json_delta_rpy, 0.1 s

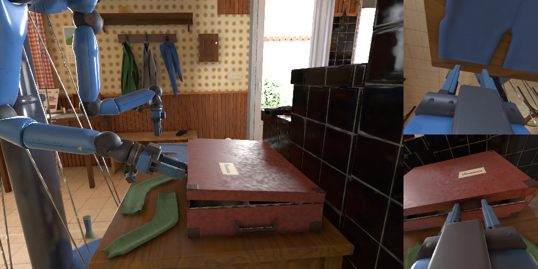R 467 -228 122, 92 0 -39, 0 -100 0, 50. L 321 359 101, 0 0 -100, 0 -100 0, 50. Base. Camera 502 -858 388, 5 97 -24, 100 -6 -2

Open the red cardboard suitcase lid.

{"right": {"position": {"x": 0.3, "y": 0.0, "z": 2.2}, "grip": 0.42}}
